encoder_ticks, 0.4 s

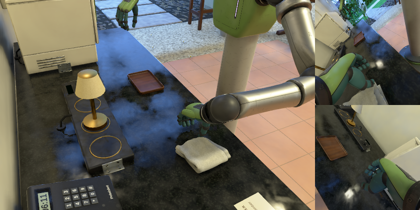R joints 68 72 -67 126 67 -63 31, 472 -243 170, -1 0 -100, 90 43 -1, 31, tips 15 24 124, 21 69 125, 4 70 125, -12 69 121, -28 72 109. L joints 24 55 -20 80 102 -88 -84, 469 373 21, -1 -14 -99, -4 99 -14, 44, tips 15 -17 125, 21 -76 125, 4 -77 125, -12 -77 121, -27 -79 109. Camera 869 924 600, -34 -73 -59, -91 42 1
2818,2862,1280,3482,2812,1332,2401,31,15,24,124,21,69,125,4,70,125,-12,69,121,-28,72,109,2320,2672,1820,2962,3213,1046,1088,44,15,-17,125,21,-76,125,4,-77,125,-12,-77,121,-27,-79,109

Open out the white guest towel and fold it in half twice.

2818,2862,1280,3483,2812,1332,2401,31,14,23,124,21,69,125,4,70,125,-12,70,121,-27,72,109,2309,2677,1824,2969,3216,1050,1088,44,15,-17,125,21,-76,125,4,-77,125,-12,-76,121,-27,-79,109
